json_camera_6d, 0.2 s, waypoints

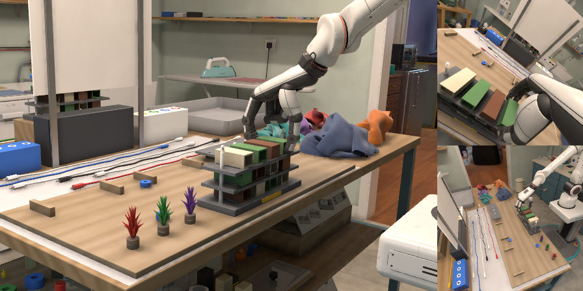R 125 -6 1184, -4 97 23, -80 -17 58, 70, tips 21 20 177, 34 111 178, 9 112 178, -14 57 93, -30 55 84. Base. Camera 1233, 3 -97 -23
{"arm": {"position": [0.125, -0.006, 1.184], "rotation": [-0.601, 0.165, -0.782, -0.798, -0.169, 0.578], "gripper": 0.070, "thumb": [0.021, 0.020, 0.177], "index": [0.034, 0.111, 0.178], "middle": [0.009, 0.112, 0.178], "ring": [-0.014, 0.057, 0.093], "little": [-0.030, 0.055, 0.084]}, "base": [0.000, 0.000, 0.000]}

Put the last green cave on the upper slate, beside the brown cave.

{"arm": {"position": [0.126, -0.006, 1.186], "rotation": [-0.601, 0.166, -0.782, -0.798, -0.170, 0.578], "gripper": 0.053, "thumb": [0.022, 0.028, 0.176], "index": [0.033, 0.106, 0.177], "middle": [0.009, 0.108, 0.177], "ring": [-0.014, 0.057, 0.090], "little": [-0.030, 0.056, 0.080]}, "base": [0.000, 0.000, 0.000]}
